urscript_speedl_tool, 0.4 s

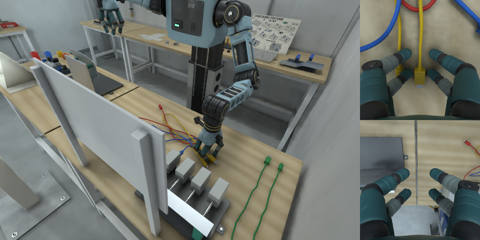R -302 212 896, 0 100 0, 80 0 -60, 29, tips 19 -23 131, 19 22 131, -19 23 131, -19 -23 131. L 120 545 459, 0 100 0, 82 0 57, 25, tips 18 21 131, 19 -20 131, -19 -20 131, -19 21 131. Base. Camera 1360, 1 64 77, 100 -2 0

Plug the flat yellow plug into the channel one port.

speedl(in_tool([0.000, 0.000, 0.000, 0.00, 0.00, 0.00]), a=5) # right
rq_move(188) # right
set_thumb([0.000, 0.000, 0.000]) # right
set_index([0.000, 0.000, 0.000]) # right
set_middle([0.000, 0.000, 0.000]) # right
set_ring([0.000, 0.000, 0.000]) # right
speedl(in_tool([0.000, 0.000, 0.000, 0.00, 0.00, 0.00]), a=5) # left
rq_move(218) # left
set_thumb([0.000, -0.013, 0.000]) # left
set_index([0.000, 0.010, 0.000]) # left
set_middle([0.000, 0.015, 0.000]) # left
set_ring([0.000, -0.014, 0.000]) # left
set_base([0.000, 0.000, 0.000])
